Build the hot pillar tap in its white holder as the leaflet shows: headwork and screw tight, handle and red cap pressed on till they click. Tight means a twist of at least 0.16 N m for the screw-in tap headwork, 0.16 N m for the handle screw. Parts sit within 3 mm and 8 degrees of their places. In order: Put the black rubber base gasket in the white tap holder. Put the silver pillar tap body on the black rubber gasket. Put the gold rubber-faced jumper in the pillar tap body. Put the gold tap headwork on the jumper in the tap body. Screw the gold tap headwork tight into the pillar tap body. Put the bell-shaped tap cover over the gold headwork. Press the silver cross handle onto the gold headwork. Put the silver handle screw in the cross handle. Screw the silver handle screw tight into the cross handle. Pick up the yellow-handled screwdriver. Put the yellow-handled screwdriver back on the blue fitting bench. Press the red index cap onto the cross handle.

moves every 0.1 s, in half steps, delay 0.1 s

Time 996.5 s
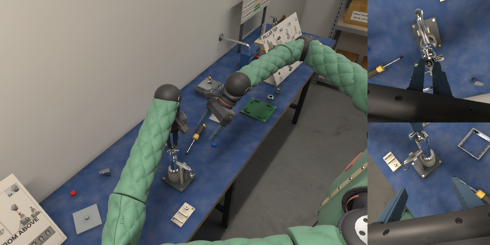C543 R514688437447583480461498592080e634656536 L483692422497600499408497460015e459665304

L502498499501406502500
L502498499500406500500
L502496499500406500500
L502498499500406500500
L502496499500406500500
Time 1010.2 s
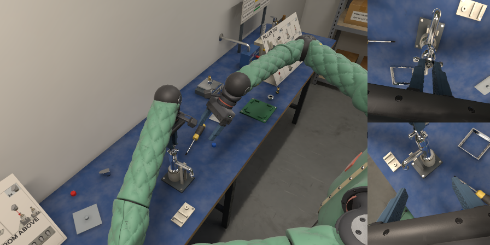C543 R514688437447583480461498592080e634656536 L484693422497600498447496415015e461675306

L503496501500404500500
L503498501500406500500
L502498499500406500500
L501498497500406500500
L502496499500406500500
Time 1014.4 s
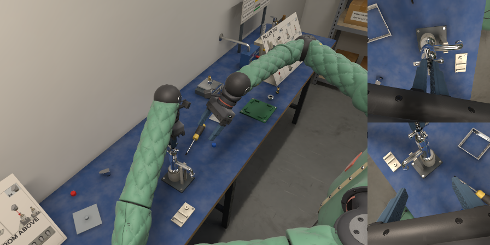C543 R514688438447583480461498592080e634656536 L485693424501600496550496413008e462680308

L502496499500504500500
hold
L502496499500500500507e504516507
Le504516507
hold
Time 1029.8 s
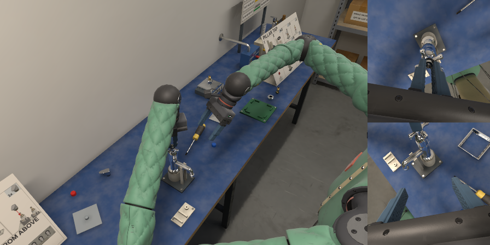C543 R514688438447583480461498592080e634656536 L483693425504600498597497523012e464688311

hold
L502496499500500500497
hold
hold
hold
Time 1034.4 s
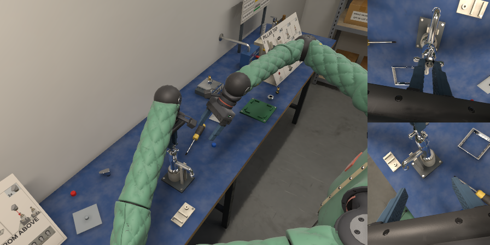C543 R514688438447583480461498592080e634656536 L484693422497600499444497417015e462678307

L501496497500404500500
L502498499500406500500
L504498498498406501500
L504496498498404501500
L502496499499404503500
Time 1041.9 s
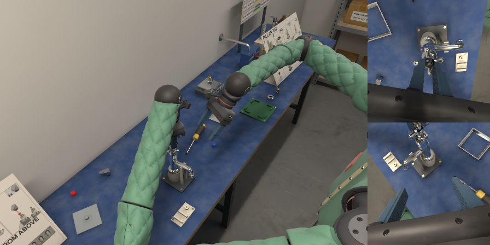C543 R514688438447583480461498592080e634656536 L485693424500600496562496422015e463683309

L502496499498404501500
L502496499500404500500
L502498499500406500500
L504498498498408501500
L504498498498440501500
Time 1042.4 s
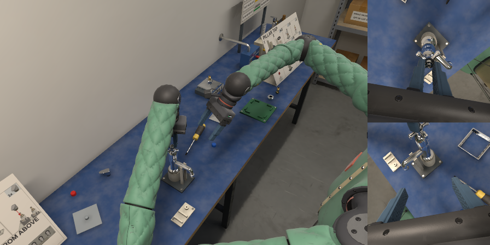C543 R514688438447583480461498592080e634656536 L483693425504600496600496496015e464688311

L502496499500476500500
hold
hold
hold
L501498497500500500497
hold
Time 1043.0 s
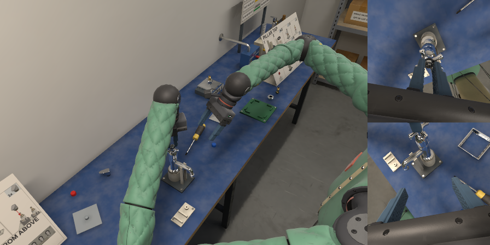C543 R514688438447583480461498592080e634656536 L483693425505600497597496523015e464687311

L504498498501500502497
hold
L502498499500500500497
hold
hold
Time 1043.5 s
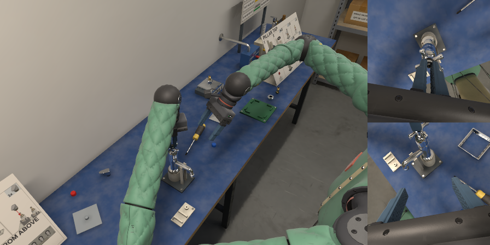C543 R514688437447583480461498592080e634656536 L483693425504600497597497523008e464687311

hold
hold
hold
hold
L502498499500514500500
L501498497500542500500
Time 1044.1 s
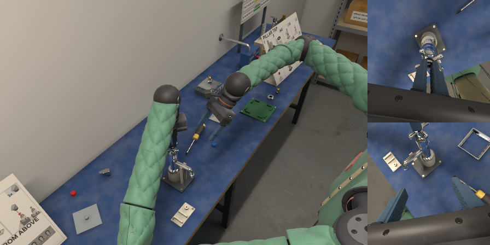C543 R514688437447583480461498592080e634656536 L483693425504600497597497522008e464687311

L501498497500564500500
L502498499502572499500
L502498499502572499500
L501498497500574500500
L501498497500574500500
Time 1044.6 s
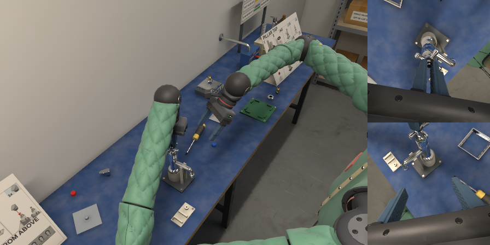C543 R514688437447583480461498592080e634656536 L484693425502600496593496465008e464685310

L502496499500572500500
L502496499500574500500
L504496498499572498500
L503496496501568497500
L501496497502546499500
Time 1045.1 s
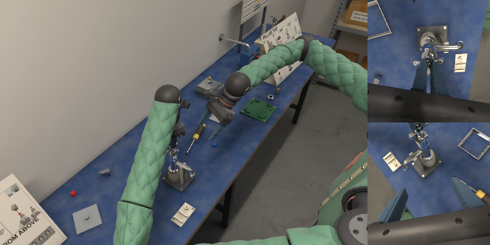C543 R514688438447583480461498592080e634656536 L485693424500600495552496415008e463682309

L502496499500520500500
hold
hold
L502496499500498500507
hold
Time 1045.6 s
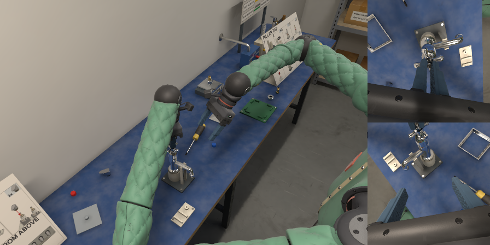C543 R514688438447583480461498592080e634656536 L485693423499600495539496408008e462681308

hold
hold
hold
L502498499500500500497
hold
L501498497501500502497
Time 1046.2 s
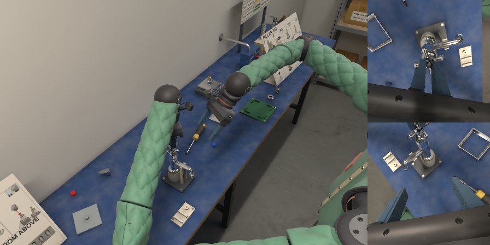C543 R514688437447583480461498592080e634656536 L485693424500600495540496408012e462681309

hold
L504496498500500500497
hold
L502498499
hold
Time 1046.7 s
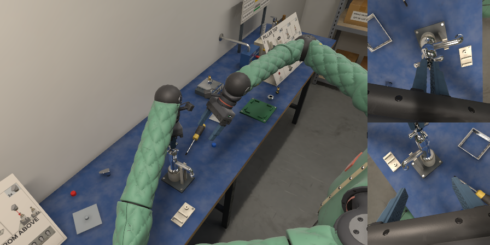C543 R514688438447583480461498592080e634656536 L485693423499600495540496408008e462681308

hold
hold
hold
L502498499500506500500
L502498499500518500500
L502498499500528500500
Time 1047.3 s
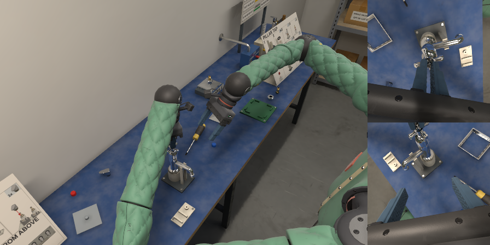C543 R514688437447583480461498592080e634656536 L485693423499600495539496408008e462681308

L502498499500532500500
L501498497500532500500
L501496497500532500500
L504496498500532500500
L504498498500532500500
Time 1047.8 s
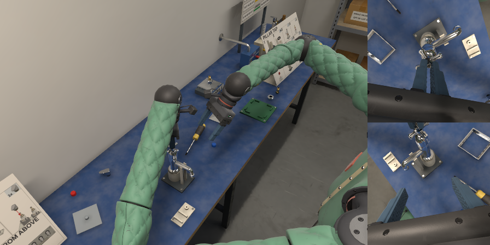C543 R514688438447583480461498592080e634656536 L485693423498600496512496401008e462680308

L502496499500530500500
L501496497499530498500
L501498497499532498500
L502496499500532500500
L502496499500532500500
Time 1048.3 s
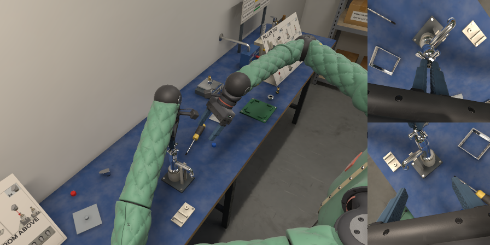C543 R514688437447583480461498592080e634656536 L485693422498600496483496402008e462679308

L502496499500532500500
L502496499500532500500
L502496499500532500500
L501496497500532500500
L501496497500530500500
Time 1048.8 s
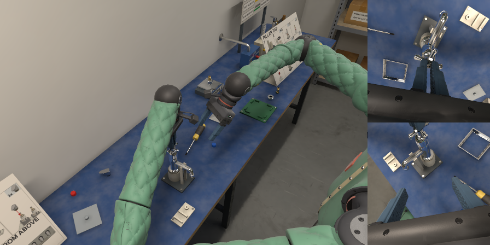C543 R514688437447583480461498592080e634656536 L484693422497600497455496411008e462678307

L504496498500524500500
L504498498500514500500
hold
hold
L502496499500502500500
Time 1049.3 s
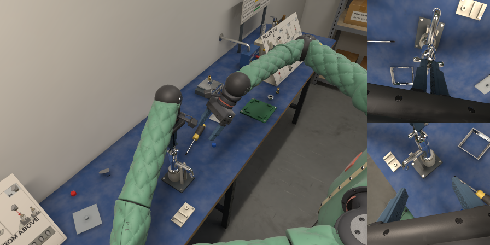C543 R514688437447583480461498592080e634656536 L484693422496600497440496420008e461677307

L502496499499524498500
L502496499499548498500
L502496499500560500500
L501496497502562499500
L503496496501564497500
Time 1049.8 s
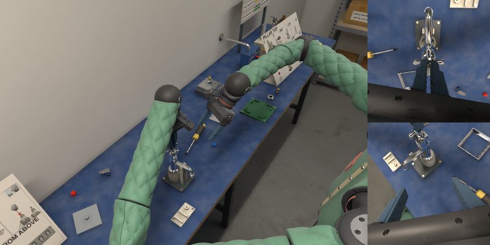C543 R514688438447583480461498592080e634656536 L483693421496600498420496440008e461676307

L504496498499560498500
L502496499500542500500
hold
hold
hold
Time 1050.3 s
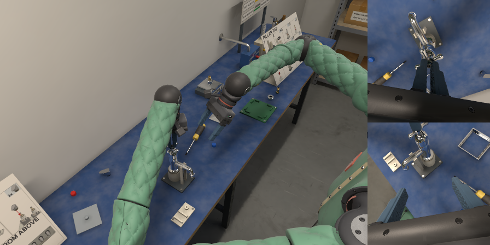C543 R514688438447583480461498592080e634656536 L483693421497600500403497477008e461675306

L502498499500500500507
hold
hold
hold
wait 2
L502496499e498490505
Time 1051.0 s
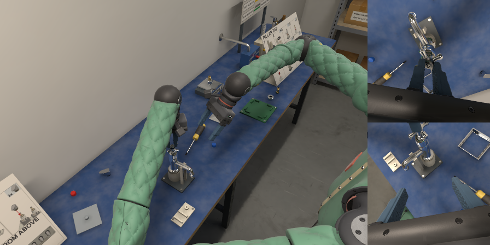C543 R514688437447583480461498592080e634656536 L483693421497600500403497477015e461675306

Le496484502
hold
hold
hold
L502496499500480500500
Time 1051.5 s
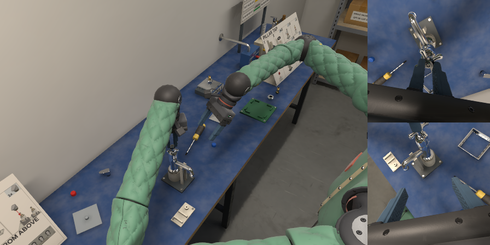C543 R514688437447583480461498592080e634656536 L483693421497600500403497477015e461673306

L502496499501442502500
L502498499501416502500
L502498499501408502500
L502496499501406502500
L502496499501406502500
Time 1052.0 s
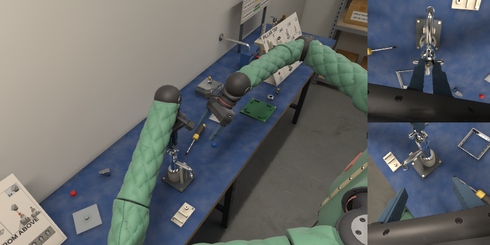C543 R514688437447583480461498592080e634656536 L484693422496600498434496425015e461675306

L502498499500406500500
L502498499500404500500
L502496499500406500500
L504496498499406503500
L504498498499404503500
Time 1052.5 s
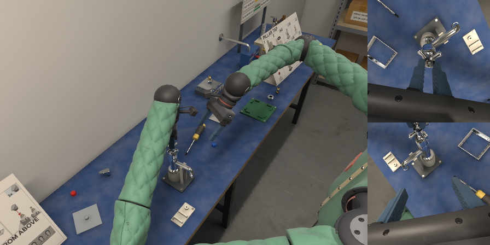C543 R514688437447583480461498592080e634656536 L484693423499600496514496401015e462678307

L502498499501408502500
L500496500501408502500
L502496499500406500500
L504498498500406500500
L502498499501408502500
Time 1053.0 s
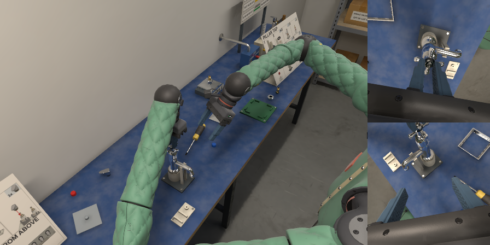C543 R514688437447583480461498592080e634656536 L484693425501600496584497446015e462681309

L502498499501406502500
L502498499500406500500
L502496499500418500500
L502496499498454501500
hold
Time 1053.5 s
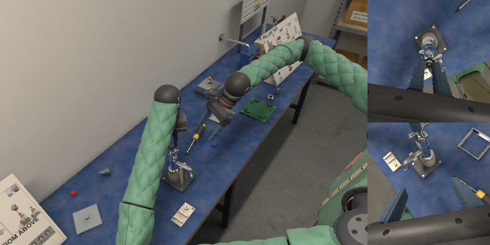C543 R514688438447583480461498592080e634656536 L483693425503600498598497521015e464686310

L503498496500498500500
hold
hold
hold
L502496499501502502497
hold
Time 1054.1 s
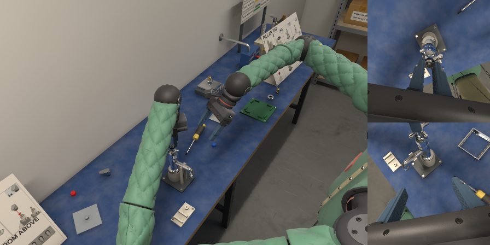C543 R514688437447583480461498592080e634656536 L483693425503600497597498523015e464686310

L502498499500500500500
L502498499500500500497
L502498499500500500500
L502496499500500500497
hold
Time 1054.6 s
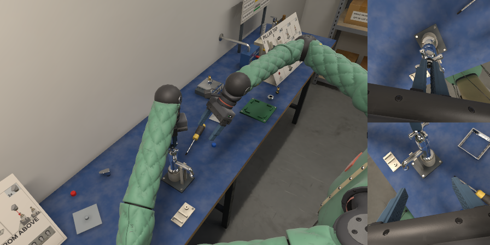C543 R514688438447583480461498592080e634656536 L483693425503600497597498522008e464686310

hold
hold
hold
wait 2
L501498497500512500500
L501498497500542500500
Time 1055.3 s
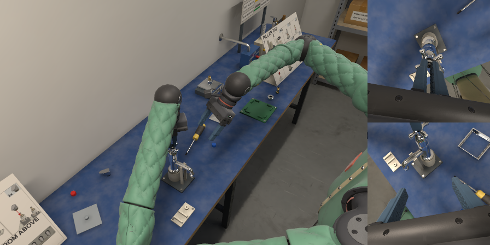C543 R514688437447583480461498592080e634656536 L483693425503600497598498522007e464686311

L501498497500570500500
L502498499500580500500
L502496499499582498500
L501496497499580498500
L501496497500582500500
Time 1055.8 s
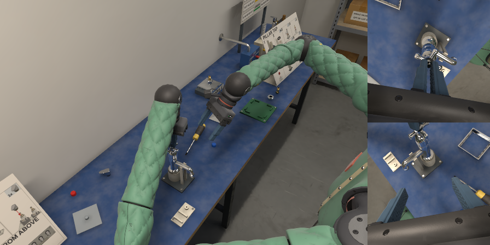C543 R514688438447583480461498592080e634656536 L484693425502600496591497460007e463683309

L502498499500584500500
L502498499499584498500
L502498499499580498500
L502496499502580499500
L502496499502564499500
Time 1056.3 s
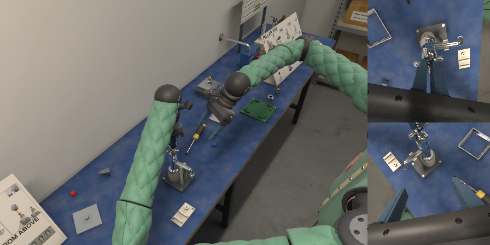C543 R514688437447583480461498592080e634656536 L485693423499600495539496408007e462680308

L501496497500544500500
L501496497500530500500
L502496499500526500500
L502496499500534500500
L502498499500498500500
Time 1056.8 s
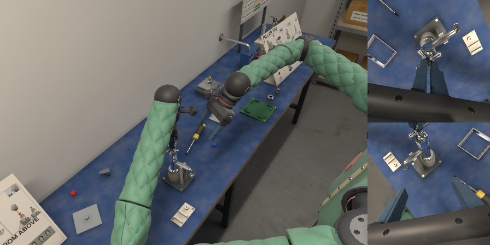C543 R514688438447583480461498592080e634656536 L484693423498600496503496400007e462679308

hold
hold
hold
hold
L502498499500500500508
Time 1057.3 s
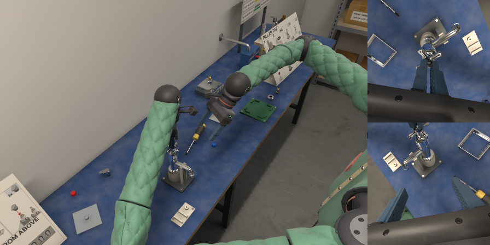C543 R514688437447583480461498592080e634656536 L484693423498600496507496400007e462679308

hold
hold
hold
hold
L502496499500486500500
L504496498501450502500
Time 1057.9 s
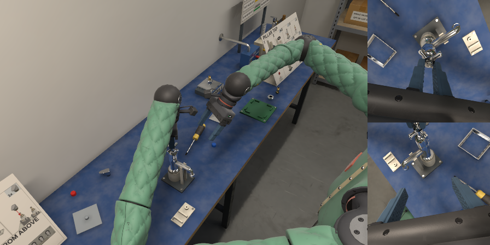C543 R514688438447583480461498592080e634656536 L484693423498600496507496400015e462679308

L504496498501418502500
L502498499501406502500
L502498499500418500500
L502498499500454500500
L502496499500486500500
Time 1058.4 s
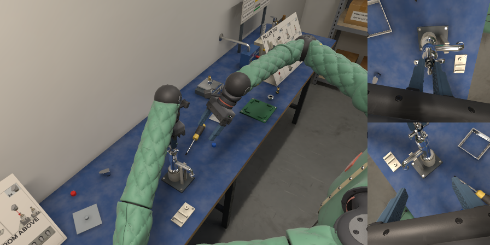C543 R514688437447583480461498592080e634656536 L484693424500600496565497424015e463682309

hold
hold
hold
L502498499500500500494
hold
hold
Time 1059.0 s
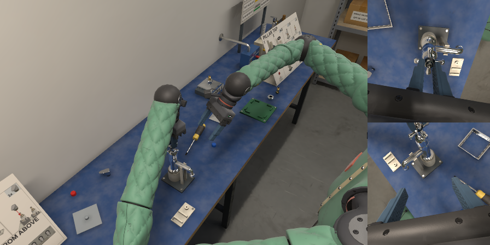C543 R514688437447583480461498592080e634656536 L484693424500600496570496428014e463682309

L502496499500500500497
hold
hold
hold
L502498499500500500497
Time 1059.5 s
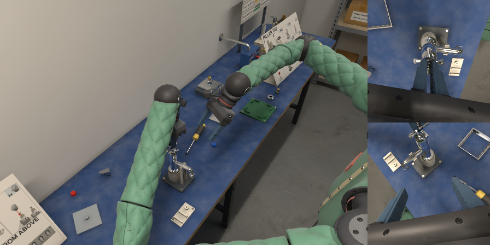C543 R514688438447583480461498592080e634656536 L484693424501600495570496428007e463682309

hold
hold
hold
hold
hold
hold
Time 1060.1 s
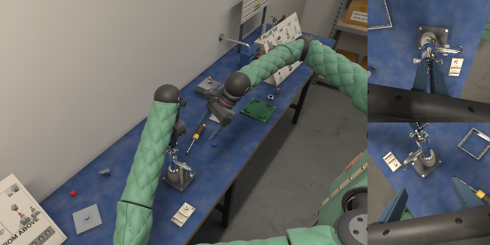C543 R514688437447583480461498592080e634656536 L484693424501600495570496429007e463682309

hold
L502498499501504502500
L502498499501512502500
L502498499500520500500
L502496499500522500500
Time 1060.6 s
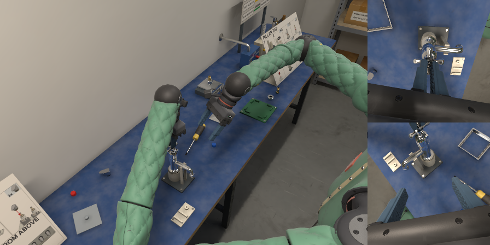C543 R514688437447583480461498592080e634656536 L484693424500600495567497426007e463682309

L501496497500522500500
L501496497500522500500
L502496499500520500500
L502496499500516500500
L502496499500512500500
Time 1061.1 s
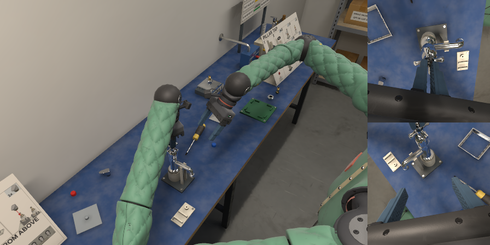C543 R514688438447583480461498592080e634656536 L484693424500600495550496414007e462681309

L502496499500508500500
L502498499500500500500
hold
hold
hold
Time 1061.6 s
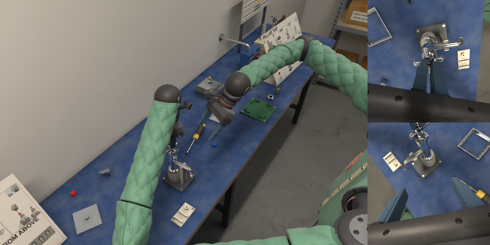C543 R514688437447583480461498592080e634656536 L484693424500600495548496412007e462681309

hold
L502498499500500500508
hold
hold
hold
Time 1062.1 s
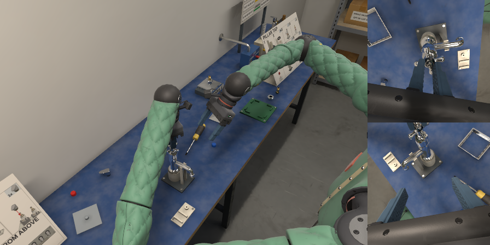C543 R514688438447583480461498592080e634656536 L484693424500600495548496412015e462681309

hold
L503496496500488500500
L504496498501460502500
L502496499501446502500
L502496499500464500500
hold
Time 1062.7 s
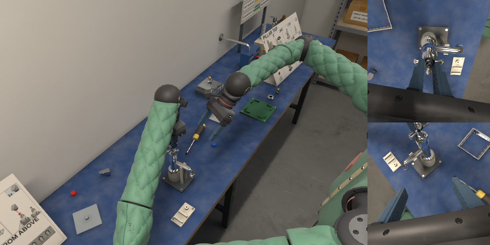C543 R514688437447583480461498592080e634656536 L484693424500600495569496428015e463682309

L502498499
hold
hold
L502498499500500500485
hold
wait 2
